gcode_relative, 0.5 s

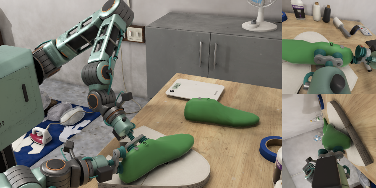R 581 -45 96, 46 86 -21, -10 -19 -98, 40. L 591 26 91, 82 -31 -48, -36 -93 -1, 0. Camera 944 -610 637, -42 78 -46, 89 45 -4

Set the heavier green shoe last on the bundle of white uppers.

T1 G91 G1 X0.4 Y-0.6 Z-2.8
T2 G91 G1 X0.6 Y-0.8 Z-4.5 A-0.1 B0.2 C0.0 S40.0
